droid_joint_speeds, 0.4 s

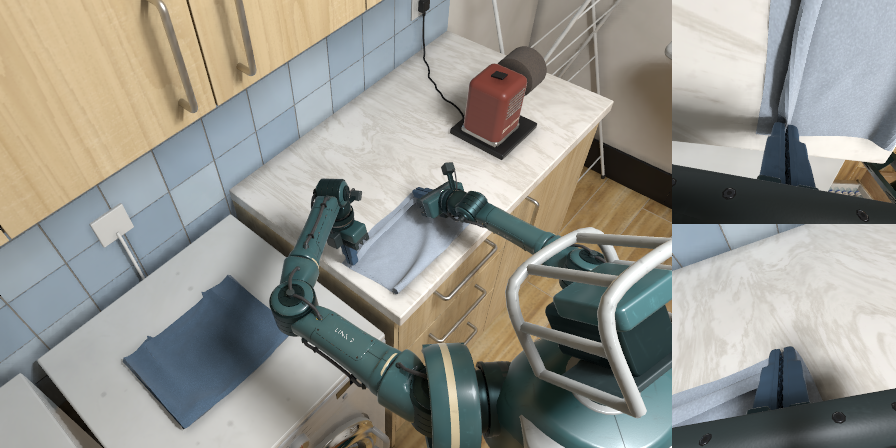R joints 74 -20 -81 20 -123 21 17, 712 174 927, 72 49 -49, 56 -83 0, 2. L joints 83 53 -84 71 97 -95 -23, 511 358 926, -15 -15 -98, -64 -73 22, 1. Torso joints 380. Camera -328 339 2069, 64 4 -77, -2 -100 -7

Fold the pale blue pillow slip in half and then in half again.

[0.00, -0.08, 0.06, -0.16, 0.13, -0.06, -0.21, 0.73, -0.01, 0.00, 0.00, -0.01, 0.00, 0.01, 0.01, 0.72, 0.000]
